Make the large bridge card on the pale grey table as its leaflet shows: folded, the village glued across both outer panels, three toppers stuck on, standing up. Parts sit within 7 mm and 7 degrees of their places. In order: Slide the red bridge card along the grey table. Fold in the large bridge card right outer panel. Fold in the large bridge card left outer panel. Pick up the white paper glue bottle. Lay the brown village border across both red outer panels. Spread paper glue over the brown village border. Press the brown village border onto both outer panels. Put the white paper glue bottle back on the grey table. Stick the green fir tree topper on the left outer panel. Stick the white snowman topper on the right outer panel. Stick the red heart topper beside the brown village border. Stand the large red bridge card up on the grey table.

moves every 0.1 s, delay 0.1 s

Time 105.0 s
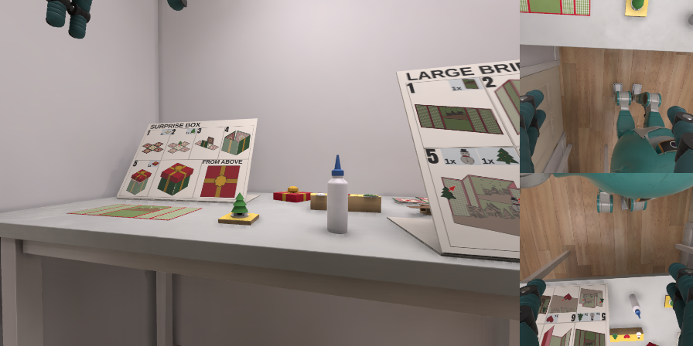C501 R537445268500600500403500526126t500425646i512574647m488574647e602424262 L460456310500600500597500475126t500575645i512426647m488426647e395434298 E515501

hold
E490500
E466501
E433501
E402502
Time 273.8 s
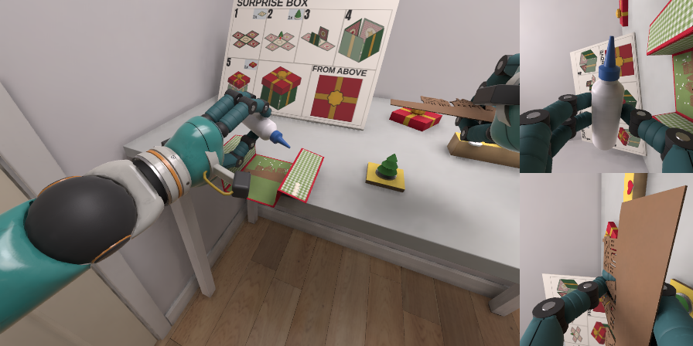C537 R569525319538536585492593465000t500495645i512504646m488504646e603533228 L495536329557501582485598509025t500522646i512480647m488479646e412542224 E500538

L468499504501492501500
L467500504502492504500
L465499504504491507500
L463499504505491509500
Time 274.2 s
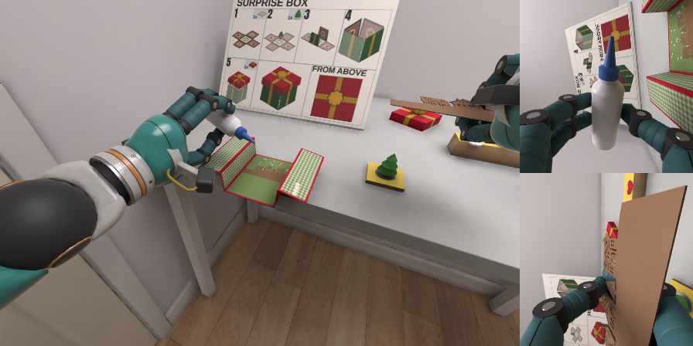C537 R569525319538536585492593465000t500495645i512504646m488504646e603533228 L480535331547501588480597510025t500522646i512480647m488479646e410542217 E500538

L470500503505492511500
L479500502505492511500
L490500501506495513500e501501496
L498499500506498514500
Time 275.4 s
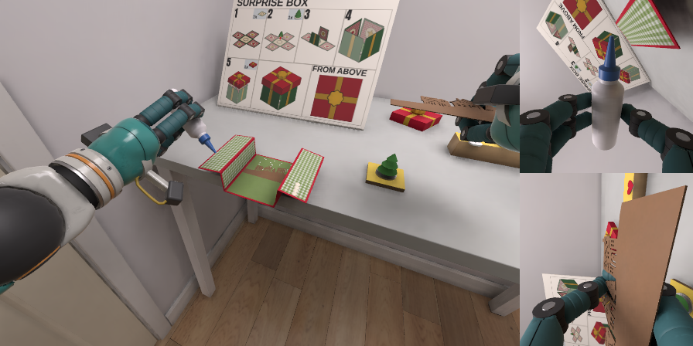C537 R569525319538536585492593465000t500495645i512504646m488504646e603533228 L470535331535500594442579521025t500522646i512480647m488479646e408542215 E500538

L500499500501500502500
L501500500501500503500
L502500499502500505500
L503500499503500507500
L504500499504500509500
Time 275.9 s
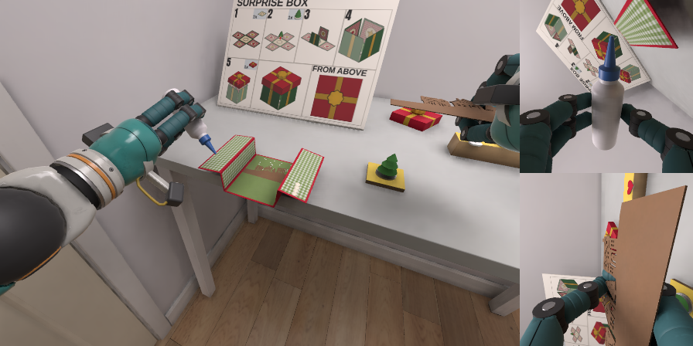C537 R569525319538536585492593465000t500495645i512504646m488504646e603533228 L471535331535500594439576523025t500522646i512480647m488479646e408541215 E500538

L504501499504500510500
L504502498503500510500
L505502498503500510500
L504503498504500509500
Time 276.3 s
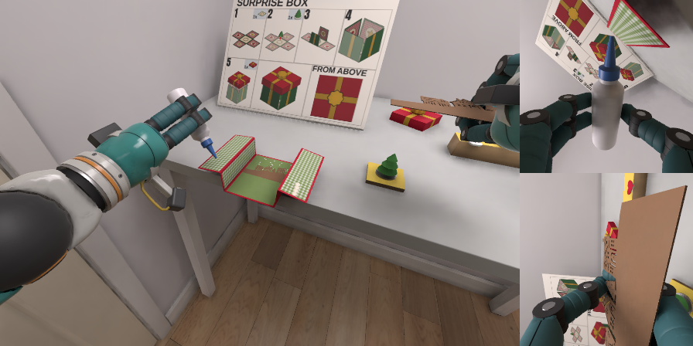C537 R569525319538536585492593465000t500495645i512504646m488504646e603533228 L473535330535500594428563527025t500522646i512480647m488479646e407541216 E500538

L504504498503500508500
L503504498502500506500
L502502499502500504500
L501502500501500502500
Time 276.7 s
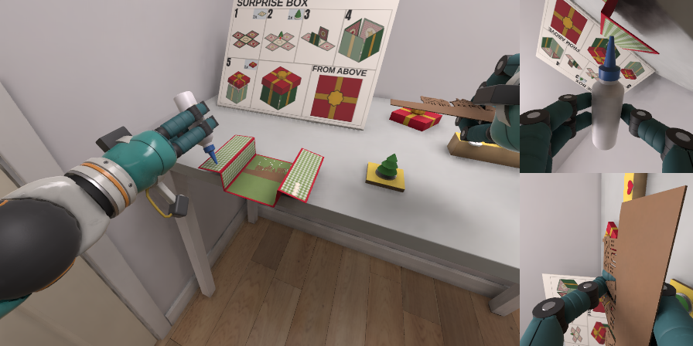C537 R569525319538536585492593465000t500495645i512504646m488504646e603533228 L474537330535500594421554529025t500522645i512480647m488479646e408542216 E500538

hold
hold
hold
L498500501
L497500501
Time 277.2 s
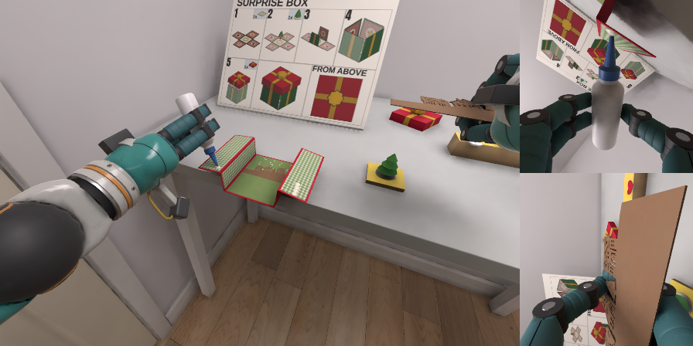C537 R569525319538536585492593465000t500495645i512504646m488504646e603533228 L474537330535500594421553530025t500522645i512480647m488479646e408542216 E500538

L496500501
L496500501
L497500502
L497500502
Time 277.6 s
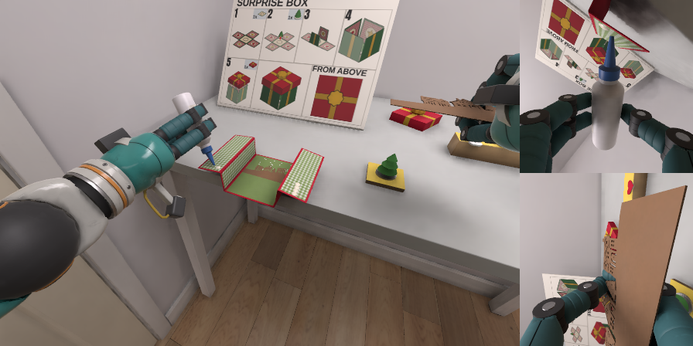C537 R569525319538536585492593465000t500495645i512504646m488504646e603533228 L473537330535500594421553530025t500522645i512480647m488479646e407541216 E500538

L497500502
L497500501
L497500501
L497500501
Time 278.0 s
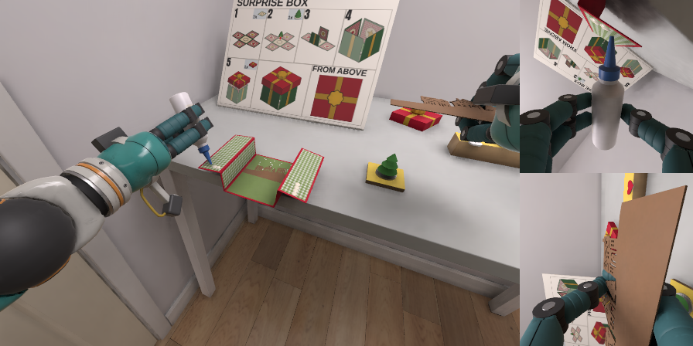C537 R569525319538536585492593465000t500495645i512504646m488504646e603533228 L471537331535500594421553530025t500522646i512480647m488479646e406541216 E500538

L496501502
L496501502
L496500501
L497500501
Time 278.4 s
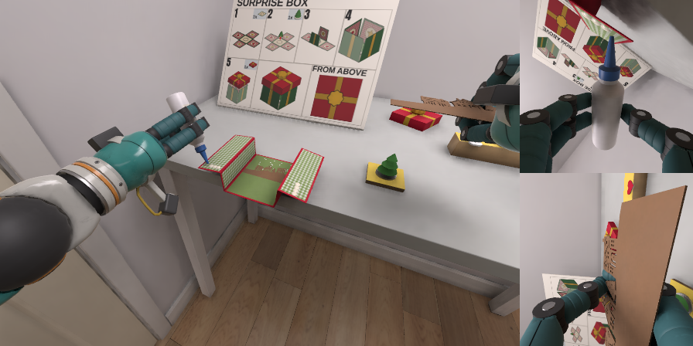C537 R569525319538536585492593465000t500495645i512504646m488504646e603533228 L470538332535500594421553530025t500522645i512480647m488479646e406540216 E500538

L497497501499500499500
L498495501499500497500
L499496501
hold
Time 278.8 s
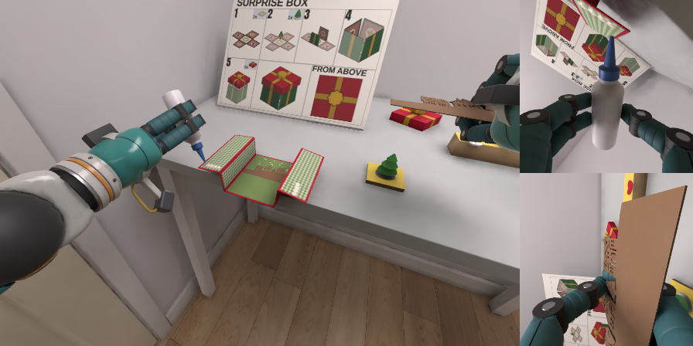C537 R569525319538536585492593465000t500495645i512504646m488504646e603533228 L469536332535500594422555529025t500522646i512480647m488479646e405540217 E500538

hold
hold
Rt500504499 L499498500499500497500m500503499
Rm500498499 L497497501498500494500
L496496502496500491500
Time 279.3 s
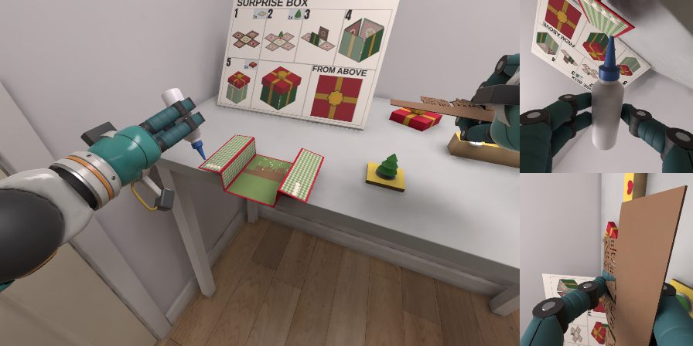C537 R569525319538536585492593465000t500496645i512504646m488504646e603533228 L468536332535500594424558529025t500522645i512480647m488479646e405540217 E500538

L495496502495500489500
Ri500496498 L493495503495500486500
Rt500504498 L492496503494500484500
L495497501493501484500
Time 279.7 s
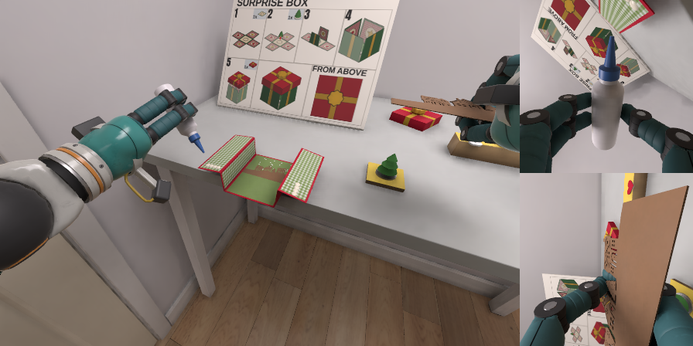C537 R569525319538536585492593465000t500496645i512504646m488504646e603533228 L466534333535500594436573524025t500522645i512480647m488479646e404539216 E500538

L497496499492501484500
L498495497492501484500
L498493495491501484500
R496500501 L498493493491501485500e488493500
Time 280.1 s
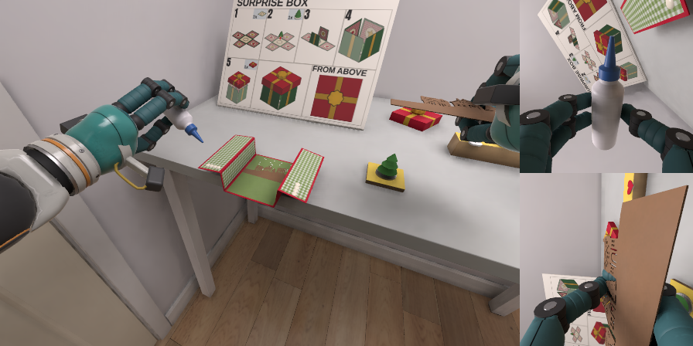C537 R570525319538536585492593465000t500496645i512504646m488504646e603533228 L465532333537502593456589515025t500522645i512480647m488479646e401538216 E500538

R492500501 L499492492491501485500
R487500501 L498493491491501485500
R483501502 L497494491491501484500
R479501503 L498494493491501484500
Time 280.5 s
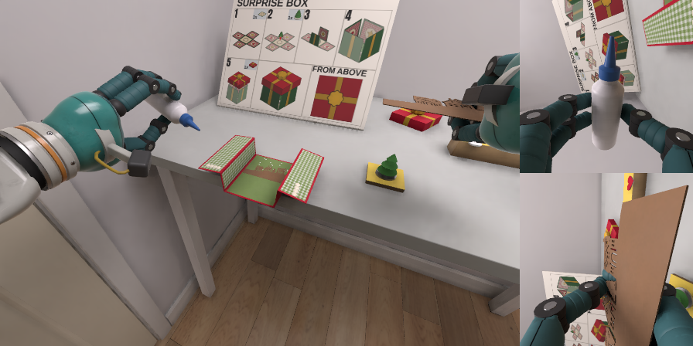C537 R565525319538536585492593465000t500496645i512504646m488504646e599534231 L464529329539506592478597503025t500522645i512480647m488479646e397536215 E500538

R477501503 L498495495491501485500
R477502502 L498496496492500485500
R476503503500499500500 L498497497492499484500
R476503503 L498498498492499483500
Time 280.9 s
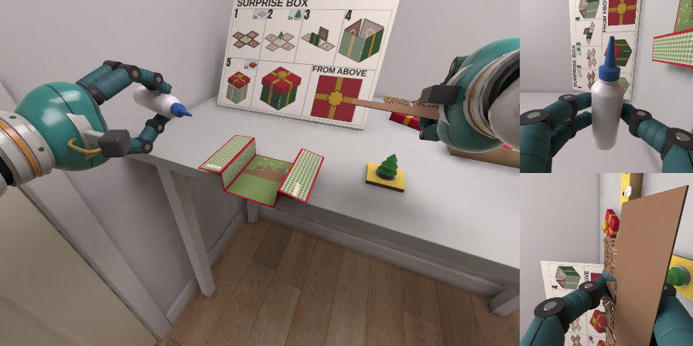C537 R555526321538536585492593465000t500496645i512504646m488504646e591536236 L463527327541509591501599490025t500522645i512480647m488479646e396536213 E500538

R476503503 L498498499493499484500
R476504502 L498498500493498484500
R475504502 L497498500492498484500
R476504502 L496498500492498484500
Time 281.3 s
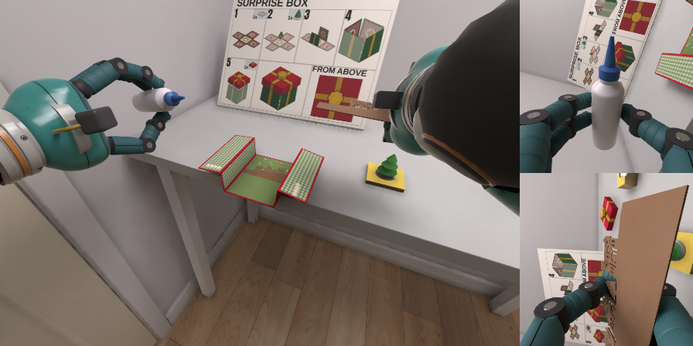C537 R546527322537535586492593465000t500496645i512504646m488504646e584537239 L462527326542509591523595480025t500522645i512480647m488479646e398537212 E500538

R476504503500499500500 L495498500493499484500
R476505503 L495498500493499484500
R476504502 L495499501493498484500
R476505502 L494499501493498484500
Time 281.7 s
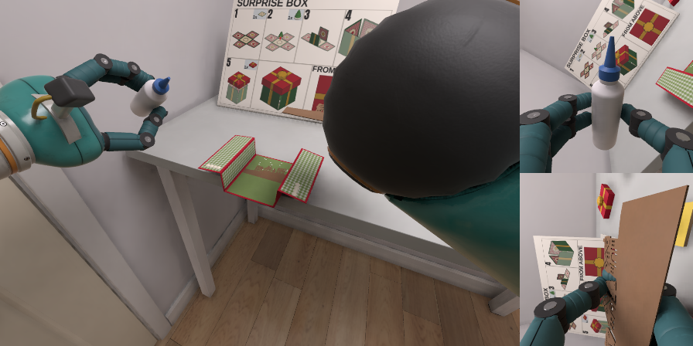C537 R534529323537535586492593465000t500496645i512504646m488504646e573538243 L460526326542509590548582470025t500522645i512480647m488479646e400538210 E500538

R476505503 L494499501492498484500
R474505503 L494499502492498483500
R472506503 L494499503493499484500
R470506503 L493500503493499484500
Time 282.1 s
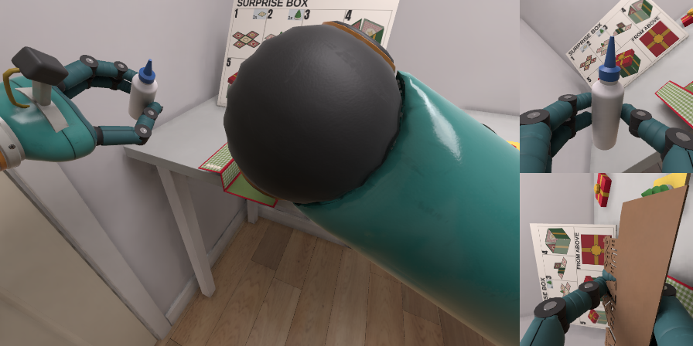C537 R523532324537536586492593465000t500496645i512504646m488504646e564538246 L457525327542509591568564463025t500522645i512480647m488479646e402539209 E500538

R470507502 L492499503493498484500
R472508502 L493500502493498485500
R474509503 L494499502494499488500e499499500
R478510503 L496499502496499491500
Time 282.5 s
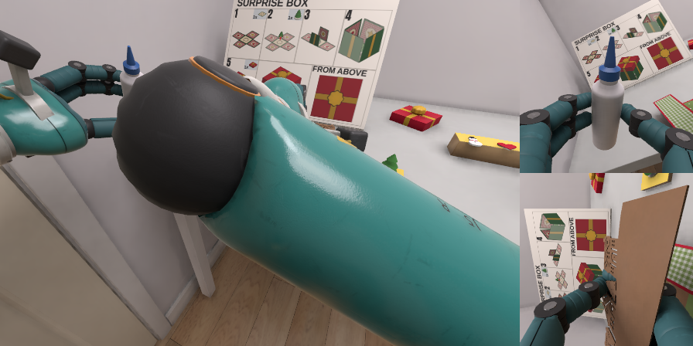C537 R511535325537535586492593465000t500496645i512504646m488504646e554537247 L454525328542509590581542459025t500522645i512480647m488479646e403540209 E500538

R483511502 L497499502497499493500
R489513501 L498501501
R494514500
R498517500
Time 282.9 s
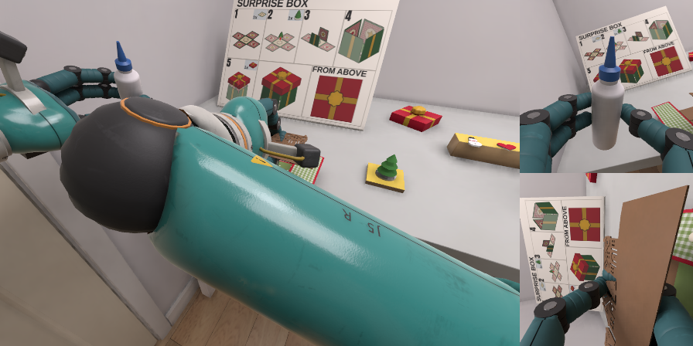C537 R504540326537535586492593465000t500496645i512504646m488504646e550536247 L453525329541509591584534458025t500522645i512480647m488479646e403540209 E500538

R500517500
R500515500
R500511500
R500506499
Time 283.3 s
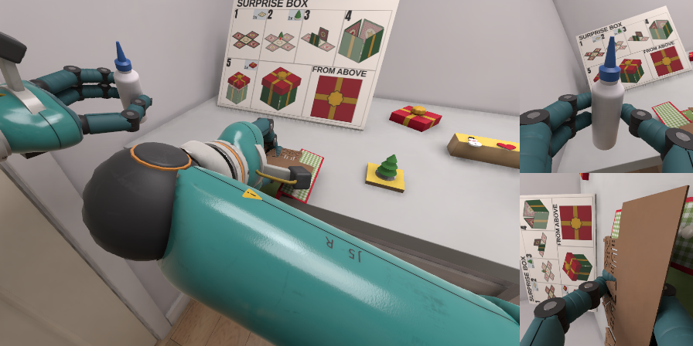C537 R504547326537535586493593465000t500496645i512504646m488504646e550537245 L453525329541509591584534458025t500522645i512480647m488479646e403540209 E500538

hold
hold
hold
R500501501
R501502502i500497499
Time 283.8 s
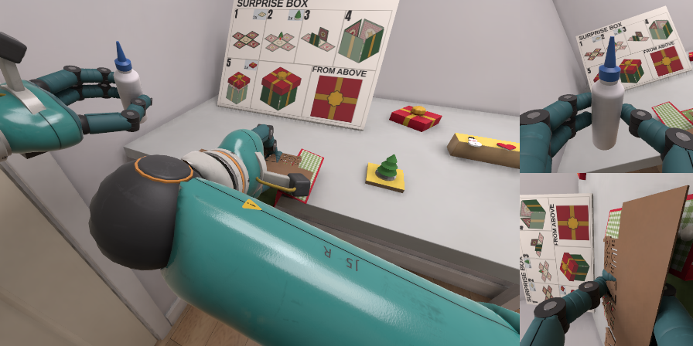C537 R504548326537536586492593465000t500496645i512504646m488504646e550538245 L453525329541509591584534458025t500522645i512480647m488479646e403540209 E500538

R502502502
R502503502500499499500t500503499
R502504501
R502505501501499498500
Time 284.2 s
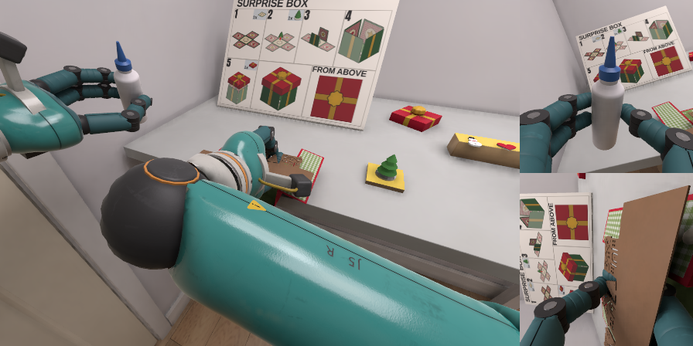C537 R505549327536535586493593465000t500496645i512504646m488504646e551538245 L453525329541509591584534458025t500522645i512480647m488479646e403540209 E500538

R501505501
R501504502501499499500
R500504501
R500505500
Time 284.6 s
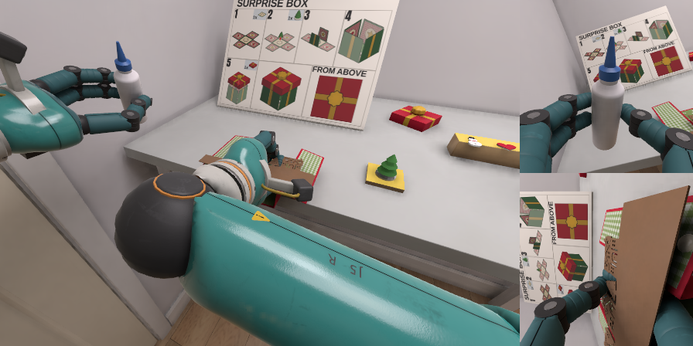C537 R505551327536533587496594466000t500496645i512504646m488504646e552538245 L453525329541509591584534458025t500522645i512480647m488479646e403540209 E500538

R500504500
R500504500
R500503500
R500502500
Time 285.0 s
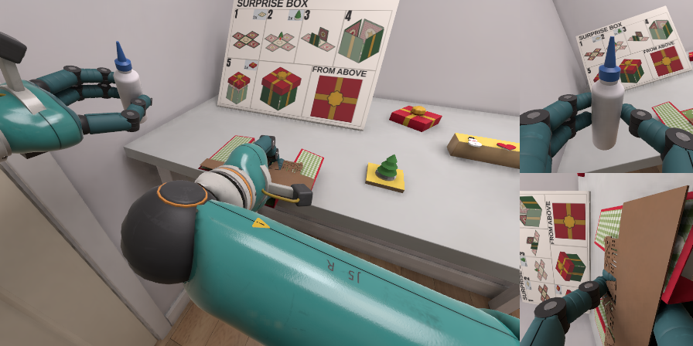C537 R505553327536533587496594466000t500496645i512504646m488504646e552538245 L453525329541509591584534458025t500522645i512480647m488479646e403540209 E500538

hold
hold
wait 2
R500499500
R500499499500501499500
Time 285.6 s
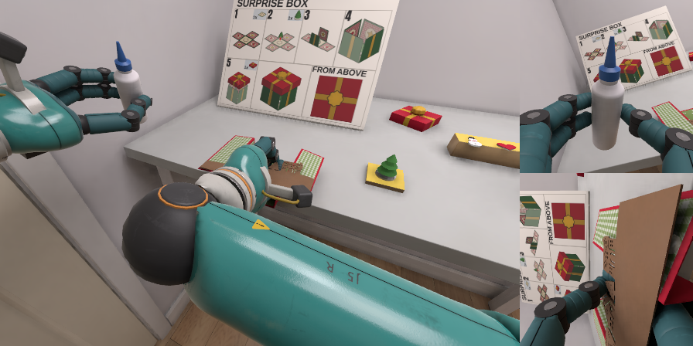C537 R505553327536533587496594466000t500496645i512504646m488504646e552538245 L453525329541509591584534458025t500522645i512480647m488479646e403540209 E500538

hold
R499500499500501500500
R499500499
R500500499500501500500
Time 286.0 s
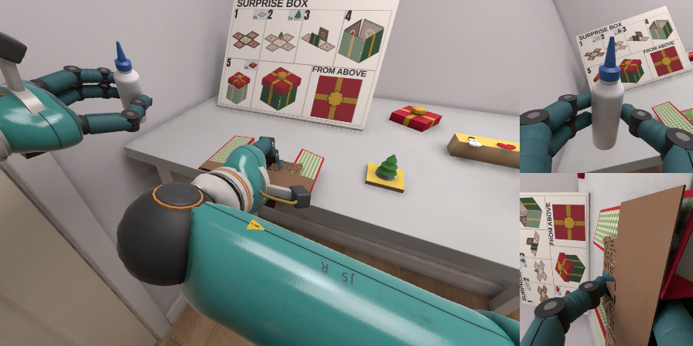C537 R505553327537533587496594466000t500496645i512504646m488504646e551538245 L453525329541509591584534458025t500522645i512480647m488479646e403540209 E500538

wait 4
Rt500501499i500498499m500499500
Rt500499500i500501500m500501500
Rt500490500i500509500m500510500
Rt500489500i500510500m500510500
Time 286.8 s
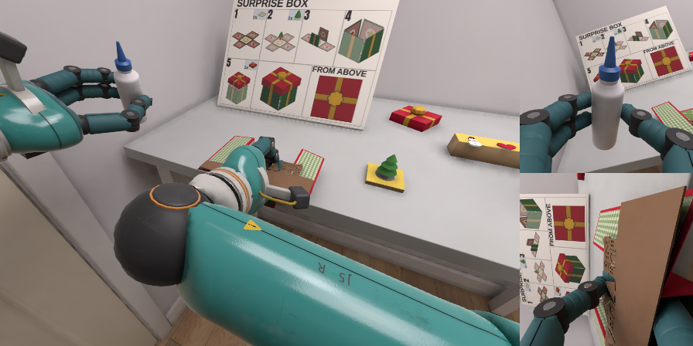C537 R505553327538533586496594466000t500495645i512505647m488504646e551538244 L453525329541509591584534458025t500522645i512480647m488479646e403540209 E500538

hold
hold
hold
hold
hold
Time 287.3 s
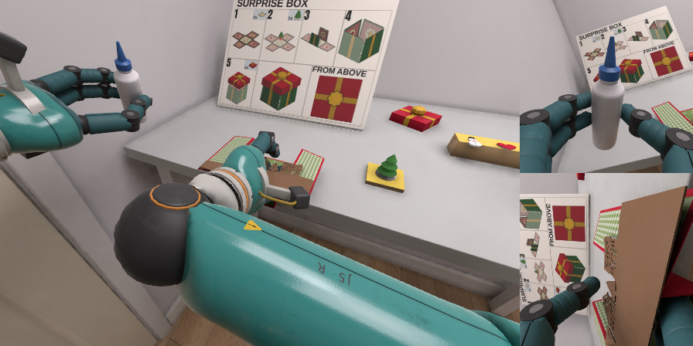C537 R505553327538533586496594466013t500484645i512515647m488514646e551538244 L453525329541509591584534458025t500522645i512480647m488479646e403540209 E500538

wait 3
R499501498
R498501496
R497500494
R496500492
R495500490
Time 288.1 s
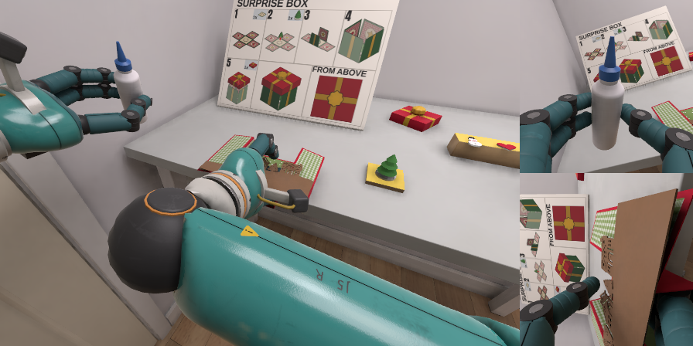C537 R504553325538533586496594466013t500484645i512515647m488514646e550539243 L453525329541509591584534458025t500522645i512480647m488479646e403540209 E500538

R495500489
R495500489
R494500489
R494500489
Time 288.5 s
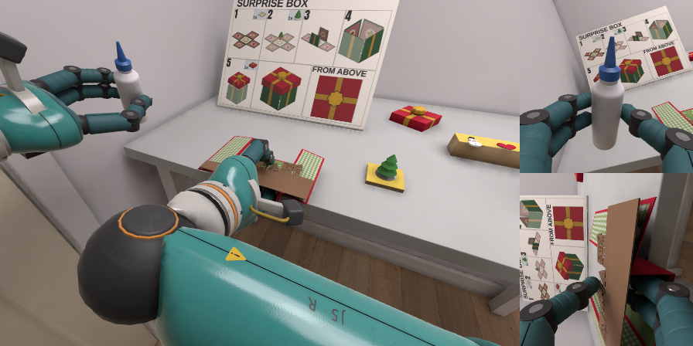C537 R502553321538533586495594466013t500484645i512515647m488514646e549539242 L453525329541509591584534458025t500522645i512480647m488479646e403540209 E500538

R495501489
R495501489
R495500489
R495500489
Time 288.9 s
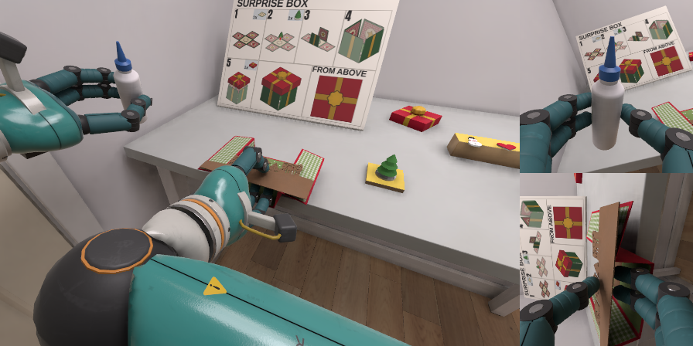C537 R500553315538533586496594466013t500484645i512515647m488514646e548540239 L453525329541509591584534458025t500522645i512480647m488479646e403540209 E500538

R494500489
R494500489
R495500489
R496500490e496504491
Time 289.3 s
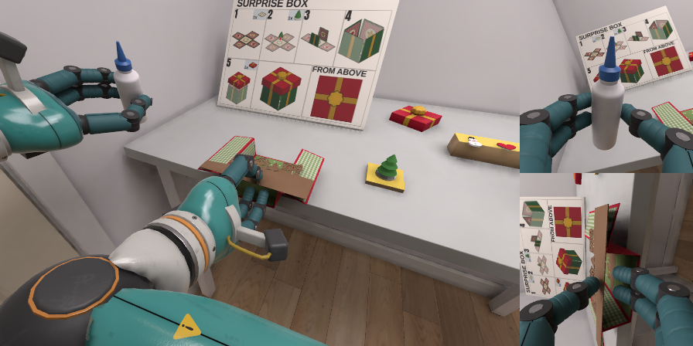C537 R497553310538533586496594466013t500484645i512515647m488514646e546541237 L453525329541509591584534458025t500522645i512480647m488479646e403540209 E500538

R496500492
R497500494e495504489
R498499495
hold
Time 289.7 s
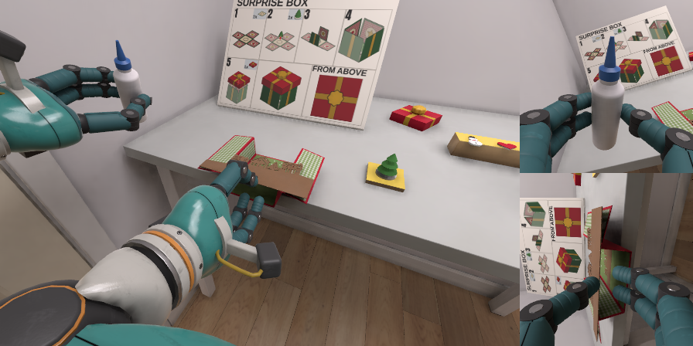C537 R496553307538533586495594466013t500484645i512515647m488514646e544542232 L453525329541509591584534458025t500522645i512480647m488479646e403540209 E500538

hold
hold
R502500499501500500500t500491500i500508500m500509500
R504500498503499500500
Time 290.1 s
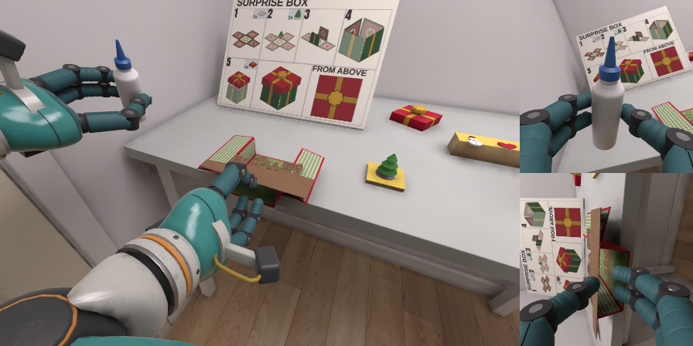C537 R496553307538533587496594466013t500484645i512515647m488514646e544542232 L453525329541509591584534458025t500522645i512480647m488479646e403540209 E500538

R507501497505498500500t500493500
R509501497506498499500i500504500
R510501495508498499500
R511500494509498499500
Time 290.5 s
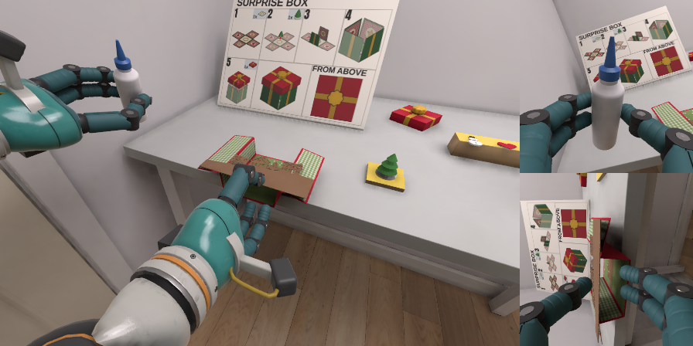C537 R499553305535524590497597475030t500476645i512523647m488523646e550544231 L453525329541509591584534458025t500522645i512480647m488479646e403540209 E500538

R512501494509498499500
R513501495509497499500
R513501494509497500500
R513501494509497500500
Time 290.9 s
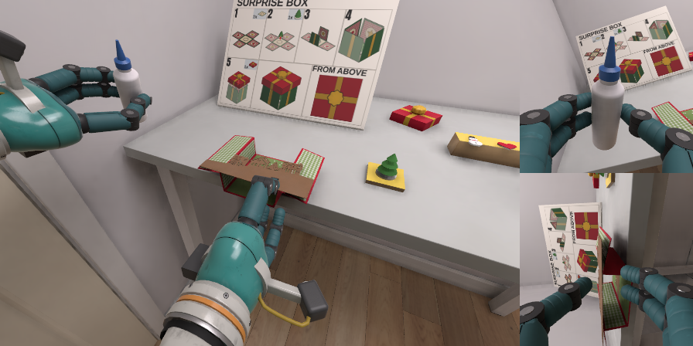C537 R505553303532512594499599488030t500476645i512523647m488523646e559545230 L453525329541509591584534458025t500522645i512480647m488479646e403540209 E500538

R511501495508498499500
R510501495507498499500
R508501496505499499500
R505500498503499500500
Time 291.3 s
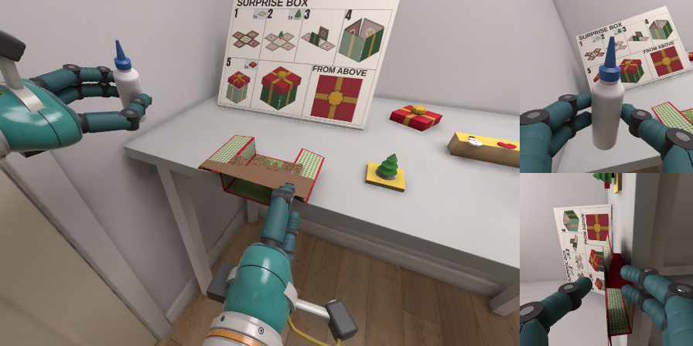C537 R509553301529502596500600498030t500476645i512523647m488523646e564545229 L453525329541509591584534458025t500522645i512480647m488479646e403540209 E500538

R503500499502500500500
R501500500
hold
hold
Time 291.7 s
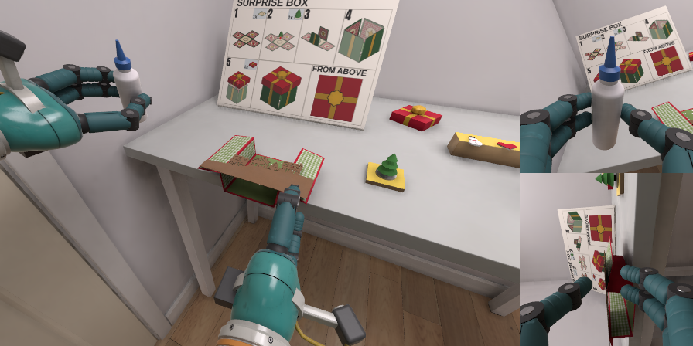C537 R510553300529500596500600500030t500476645i512523647m488523646e565545228 L453525329541509591584534458025t500522645i512480647m488479646e403540209 E500538

R501500502
R502500504
R502500506
R503500507
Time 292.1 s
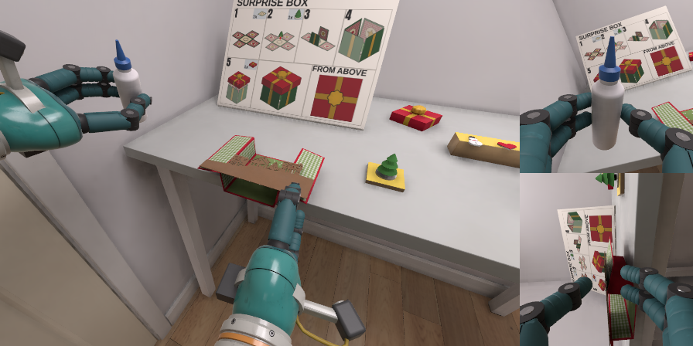C537 R510553302529500596500600500030t500476645i512523647m488523646e566545229 L453525329541509591584534458025t500522645i512480647m488479646e403540209 E500538

R504500509
R504500510
R504500510
R503499508
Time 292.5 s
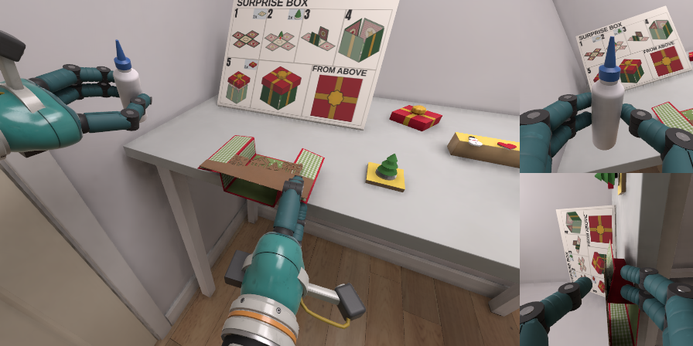C537 R512553306529500596500600500030t500476645i512523647m488523646e567544231 L453525329541509591584534458025t500522645i512480647m488479646e403540209 E500538

R503499506
R502500505
hold
hold
